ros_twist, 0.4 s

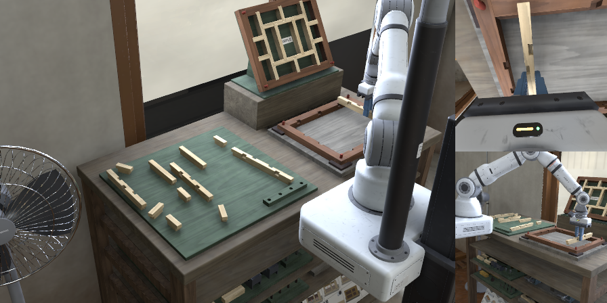R 513 -487 67, 0 0 -100, 0 100 0, 15. Camera -490 996 996, 65 -53 -54, -63 -78 1

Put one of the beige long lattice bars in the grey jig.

twist: {linear: {x: -0.001, y: 0.001, z: -0.011}, angular: {x: 0.00, y: 0.00, z: 0.00}}
gripper: {position: 0.000}
